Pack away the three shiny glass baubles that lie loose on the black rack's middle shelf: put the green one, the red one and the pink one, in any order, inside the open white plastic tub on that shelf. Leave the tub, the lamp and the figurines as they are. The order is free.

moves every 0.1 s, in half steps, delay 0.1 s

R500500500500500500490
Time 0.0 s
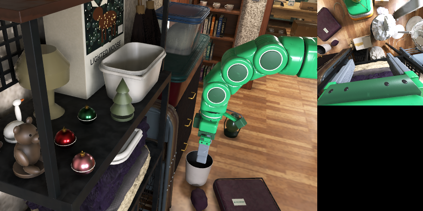C531 R546645427499600501469501405094e610560418

R488494495497508499500
R472484486496522497500
R452472478494536497500
R439464471489548497500
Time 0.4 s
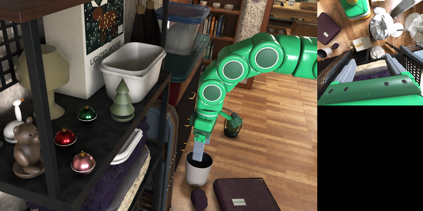C531 R542643425500600499459500409084e607560417

R430462467487554498500
R429464465486556496500
R426462465486558499500
R426464463486558499500
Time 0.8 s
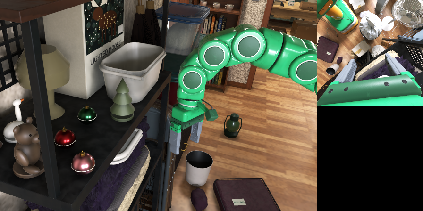C531 R526634419501600490426494433084e595563419

R427464462485558501500
R427468462485558501500
R427468462485558501500
R427472462483556502500
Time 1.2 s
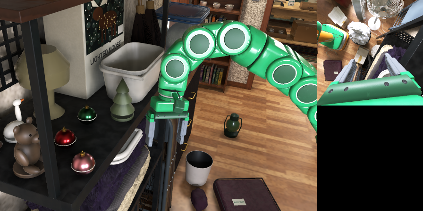C531 R509626412495598481405490472084e583568422

R430474463484556504500
R433474463484558504500
R431478464484558504500
R432478462482558505500
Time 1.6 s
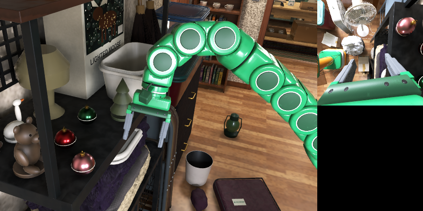C531 R494620405484595475402488515084e573573422

R434478461483556507500
R434482461484556509500
R432484462485558510500
R433484463483558511500
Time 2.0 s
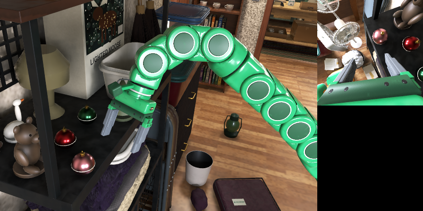C531 R479616398469591474418488556084e567578418

R436488462486554512500
R441492466489548513500
R450498470491540512500
R459504479492534511500
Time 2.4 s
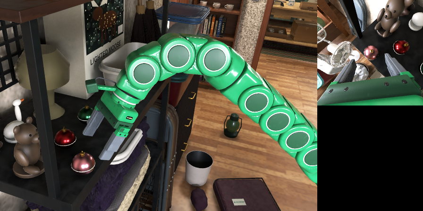C531 R467615391454586480445490583084e563582410

R475506486495522507500
R490500494497510504500
hold
hold
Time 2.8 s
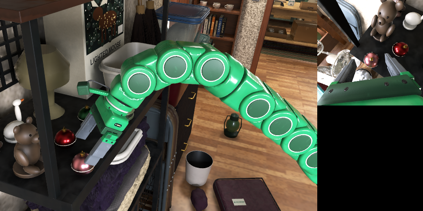C531 R462615389448584484457491590084e562583405

R499504498
R493520499
R485538501
R483546502
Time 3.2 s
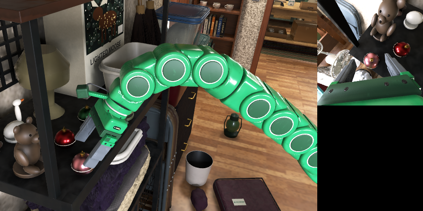C531 R461619389448584484457491590084e563583405

R487544500
R490534499
R493526499
R497514499
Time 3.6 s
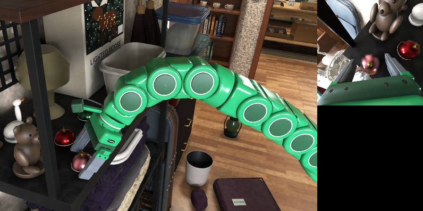C531 R458628389448584484457491590084e561585405

hold
hold
hold
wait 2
R500500500500500500470
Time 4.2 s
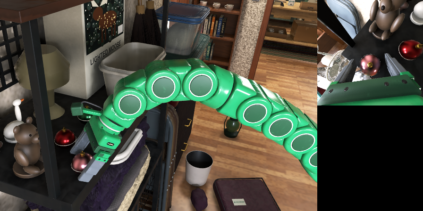C531 R458629389448584484457491590084e561586404

hold
hold
hold
hold
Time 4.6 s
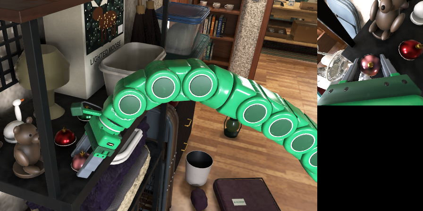C531 R458629389448584484457491590057e561586404

hold
R504484500500500500497
R510462501
R516446505
R517444507
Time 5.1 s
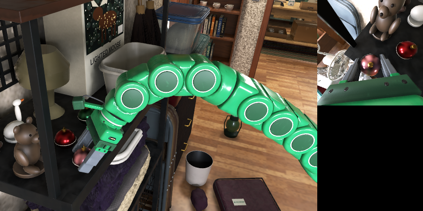C531 R459623390448584484457491590056e562585405

R513454507501502502500
hold
R501498502
hold
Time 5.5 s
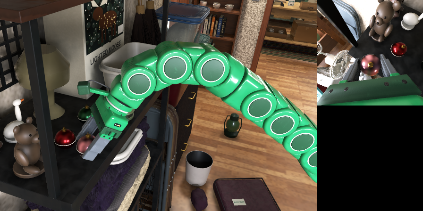C531 R462616391447584485458490590056e563582405

hold
R508472514500502500500
R517442532501504502500
R522432554502508504500
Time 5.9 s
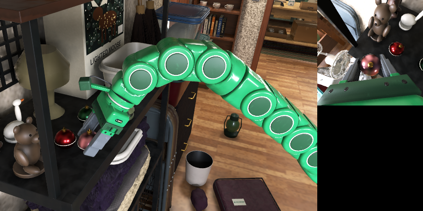C531 R463612393447583486459490591056e563582406

R523434572505512504500
R521442589505516504500
R520452596505518504500
R520458601506518506500
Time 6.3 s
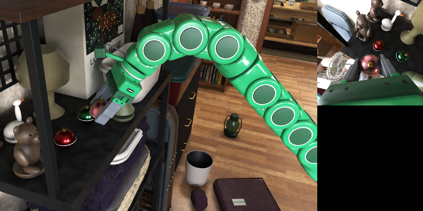C531 R468599409443582493469486594056e567577411

R517464600506518506500
R515470603507518505500
R512474603507520505500
R510474603507520505500
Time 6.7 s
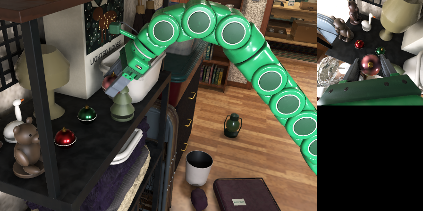C531 R472591431439579505482481597056e573572419

R510476603507520505500
R510480608507520505500
R512484607507520505500
R510492608507520505500
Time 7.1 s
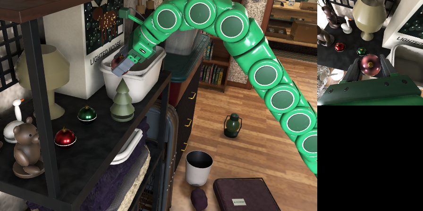C531 R475586454438576518498476597056e574572427

R509500606507520505500
R508506607507520505500
R507510605507520505500
R507516605509520504500
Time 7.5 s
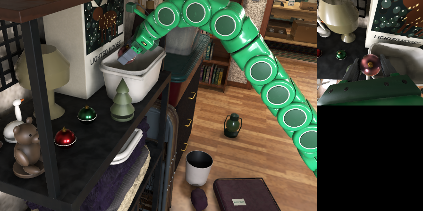C531 R478586478439573531513471595056e575573435

R507518605509520504500
R506522604509520504500
R506526604508520502500
R507530603507520501500e488526545
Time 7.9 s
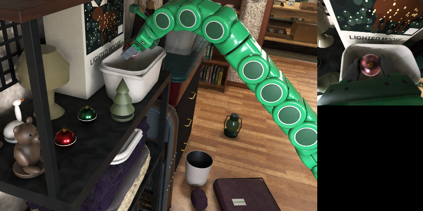C531 R480591501443570544528466590056e574577444

R504536600507518501500
R502548597508518498500
R502556588507516496500
R501560570503512494500
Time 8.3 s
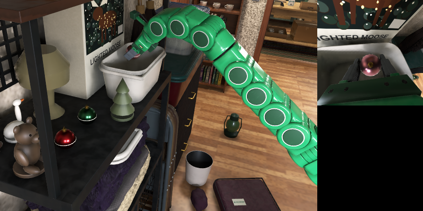C531 R481601522451568554539461584056e569586454

R502564554501508490500
R499568537499504489500
R501560522497502490500
R502552512497500490500
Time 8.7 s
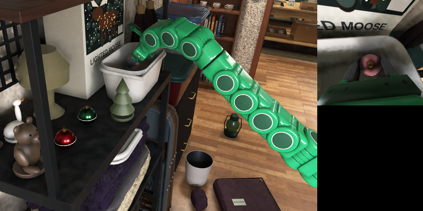C531 R482614533459571557541459582056e563596461

R504550507497498490500
R501544502497498490500
R499530498498498492500
R500516500
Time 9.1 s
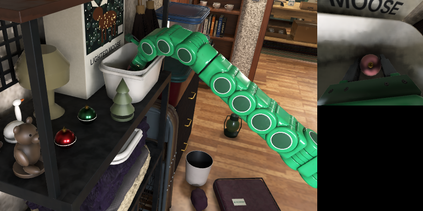C531 R482625534463575555537458583056e562599462

R502504499499500498500
hold
R500500500
R500500500500500500510
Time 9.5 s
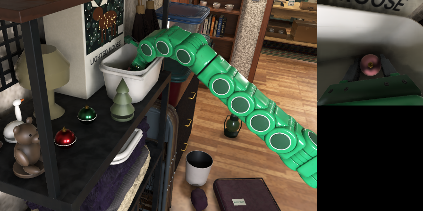C531 R482626534464576554536457583056e561600463

hold
hold
R500500500
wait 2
R498480496500500504500
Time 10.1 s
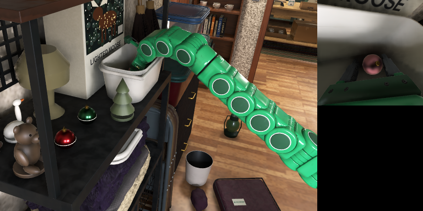C531 R482626534464576554536457583066e561600463

R496460493503502510500
R494450489504502512500
R492448486504500512500
R494442480504498512500
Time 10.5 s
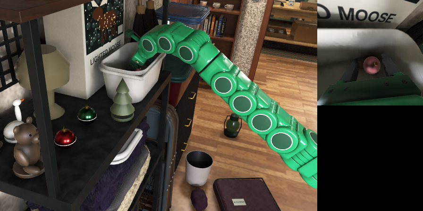C531 R481618532460572556539458582066e562597461

R496440471501496511500
R493434454499494512500
R487432439498490513500
R484436424495486512500
